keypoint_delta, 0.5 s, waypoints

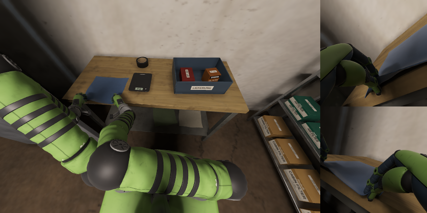R -333 638 465, -53 74 42, -23 -60 77, 0, tips 12 39 145, 24 45 146, 6 56 143. L -559 638 483, -30 77 56, 11 62 -78, 1, tips 15 -37 146, 23 -53 143, 6 -52 145. Camera 647, 0 83 56, 100 0 0

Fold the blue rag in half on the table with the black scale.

R501478521501503494502505495t503507500i497491496m500499500 L497475522507505493508512487t501490499i499505498m500506498
